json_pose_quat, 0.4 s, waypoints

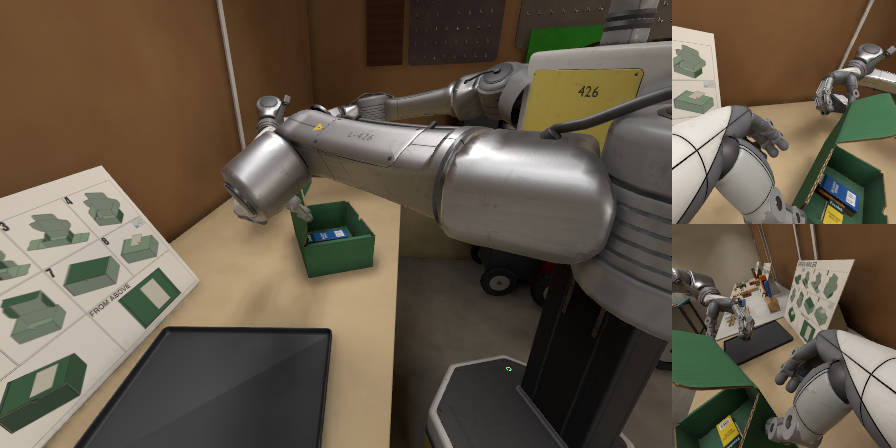R 645 -290 1036, -47 59 -66, 79 61 -2, 39, tips 14 22 134, 25 78 135, 6 77 135, -11 78 132. L 641 -34 1033, -48 -59 -65, -78 62 2, 73, tips 11 -8 134, 25 -96 135, 6 -97 135, -12 -98 131. Camera 636 527 1263, -14 -89 -43, -98 17 -4
{"right": {"position": [0.645, -0.290, 1.036], "rotation": [0.375, -0.406, -0.814, -0.177], "gripper": 0.039, "thumb": [0.014, 0.022, 0.134], "index": [0.025, 0.078, 0.135], "middle": [0.006, 0.077, 0.135], "ring": [-0.011, 0.078, 0.132]}, "left": {"position": [0.641, -0.034, 1.033], "rotation": [0.378, 0.399, -0.817, 0.175], "gripper": 0.073, "thumb": [0.011, -0.008, 0.134], "index": [0.025, -0.096, 0.135], "middle": [0.006, -0.097, 0.135], "ring": [-0.012, -0.098, 0.131]}}

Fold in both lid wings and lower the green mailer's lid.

{"right": {"position": [0.645, -0.289, 1.036], "rotation": [0.375, -0.407, -0.814, -0.177], "gripper": 0.036, "thumb": [0.015, 0.025, 0.134], "middle": [0.006, 0.078, 0.135], "ring": [-0.011, 0.079, 0.131]}, "left": {"position": [0.648, -0.030, 1.033], "gripper": 0.075, "thumb": [0.011, -0.005, 0.134], "index": [0.025, -0.097, 0.135], "middle": [0.006, -0.096, 0.135]}}
